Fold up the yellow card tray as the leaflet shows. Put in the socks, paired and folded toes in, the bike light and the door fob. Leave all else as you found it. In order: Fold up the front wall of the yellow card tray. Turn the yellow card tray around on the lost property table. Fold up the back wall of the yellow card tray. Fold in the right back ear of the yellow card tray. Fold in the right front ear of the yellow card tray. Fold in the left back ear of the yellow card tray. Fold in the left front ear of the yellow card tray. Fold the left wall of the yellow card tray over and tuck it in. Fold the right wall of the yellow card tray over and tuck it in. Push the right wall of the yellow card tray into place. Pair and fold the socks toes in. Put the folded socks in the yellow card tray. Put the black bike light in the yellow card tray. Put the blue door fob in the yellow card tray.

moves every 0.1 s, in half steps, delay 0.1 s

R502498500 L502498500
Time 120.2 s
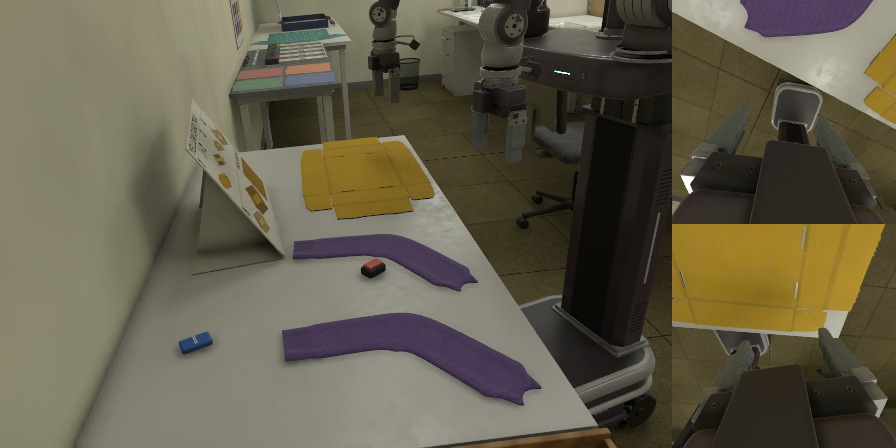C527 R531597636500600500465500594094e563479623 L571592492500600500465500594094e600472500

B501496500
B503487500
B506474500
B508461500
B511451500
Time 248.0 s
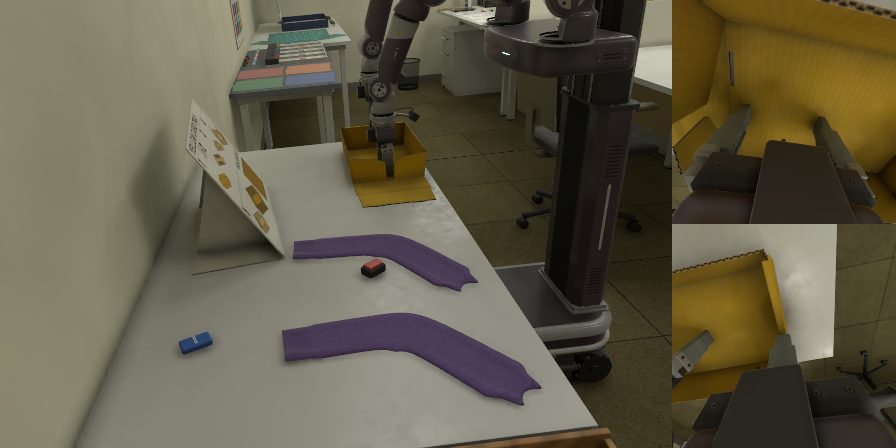C527 R521620655500600500493500600027e551499660 L526638604501600500492500600090e559519595

R508490500 L508436496500504500500
R506498500 L506432492500508500496
R500516500 L504428486500512500500
R498534500 L506428482500516498500
R500544500 L509444478500520498500
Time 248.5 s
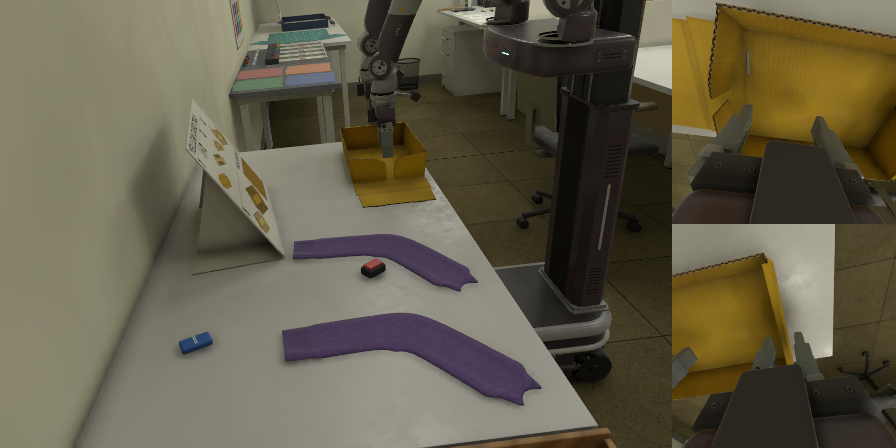C527 R521621656500600500493500600030e550502660 L526621602500600500498500600086e563503592

R502544500 L513464476500524498496
R504536500 L517482476500528500500
R504522500 L519490476500530500500
R502510500 L523494475500532500500
L527496475500532500496
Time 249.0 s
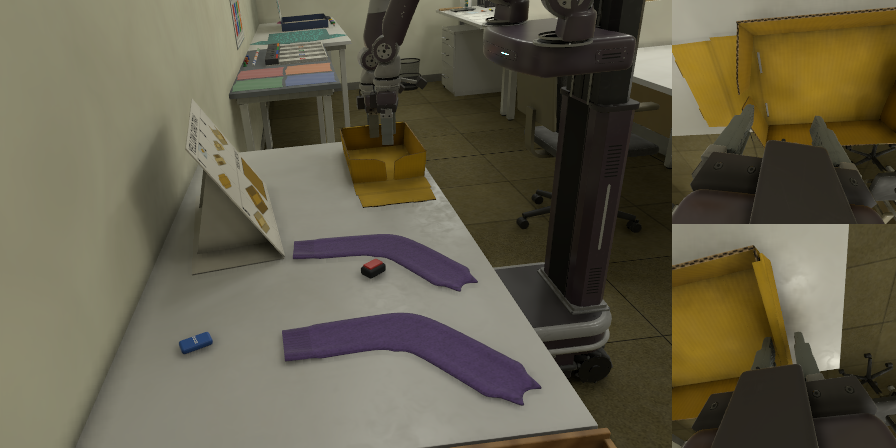C527 R521630656500600500493500600030e548508659 L530614595500600501525499597082e565496588

R502500500 L529498475498532500500
L533498475498532500500
L537500477500532498500
L539498479500532500497
L541498477500530500500
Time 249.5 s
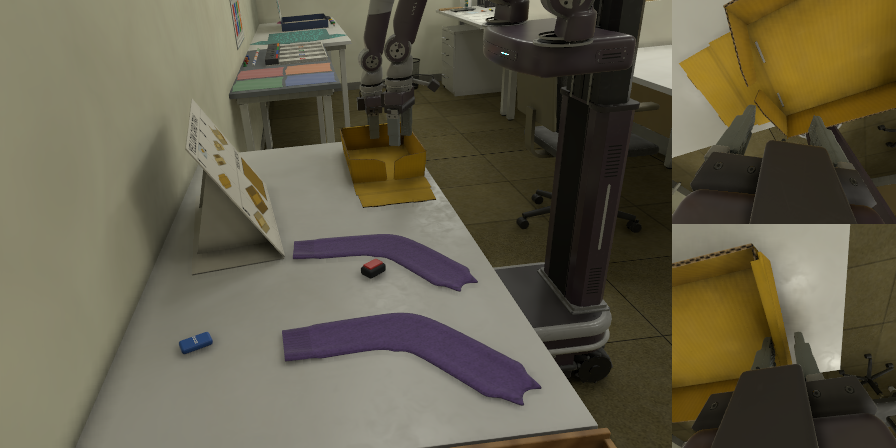C527 R521631656500600500493500600030e548509659 L538614589501600500550499587075e568493584

R502498500 L541496479500528500500
L541498479500526498500
L541498481500526500497
L539498481500524500500
L536498483498522500500
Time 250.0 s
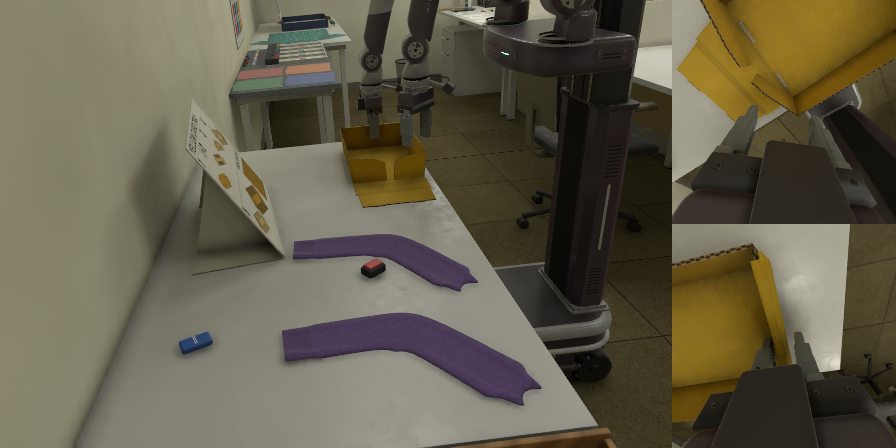C527 R521630656500600500493500600030e548508659 L548613584500600501570499571072e571490581

L534500485498518500500
L530500489500516500500
L518498492
L508498498500504498503
hold
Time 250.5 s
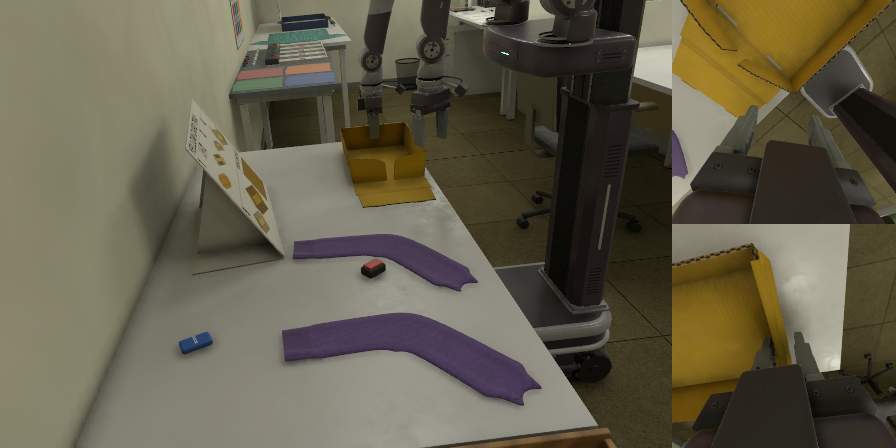C527 R521630656500600500493500600030e548509659 L554613581500600500579500561072e573488579

L500500500500500500496
hold
hold
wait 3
R504498502
hold
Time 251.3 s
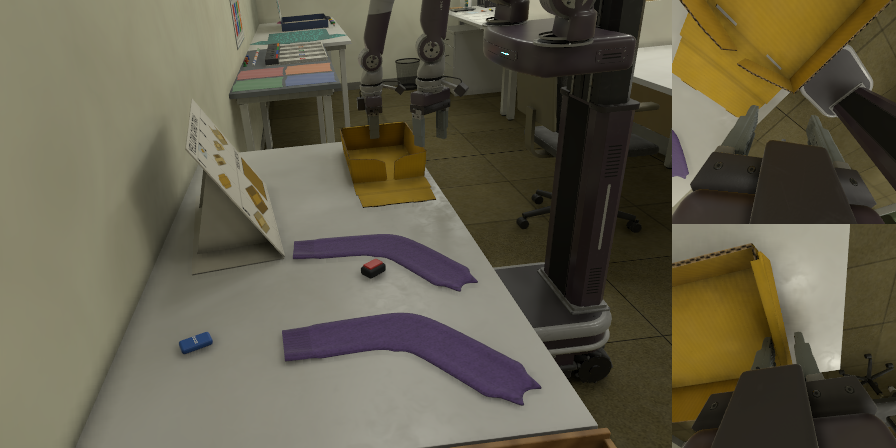C527 R521631656500600500493500600030e548508660 L554613581501600500579499561070e572489579

hold
R502498500
hold
R502498500500500500495
hold
R502498500500500500495
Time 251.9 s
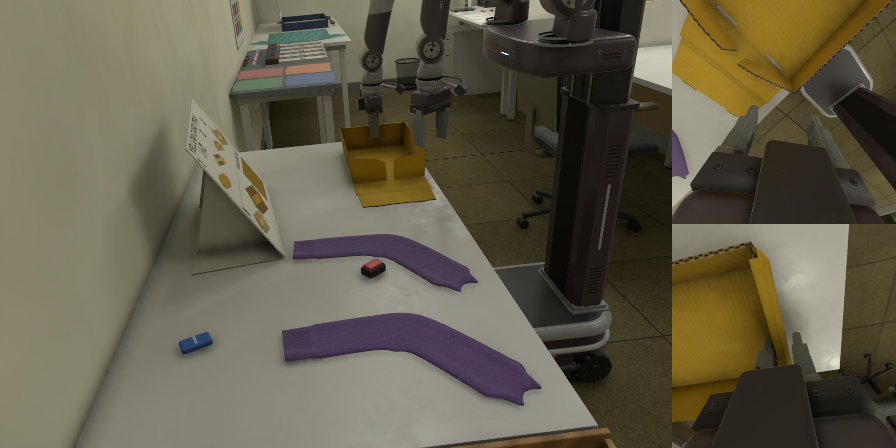C527 R521630656500600500493500600025e548508660 L554613581501600500579499561070e572489579

hold
R502498500500500500495
hold
R502498500500500500495
hold
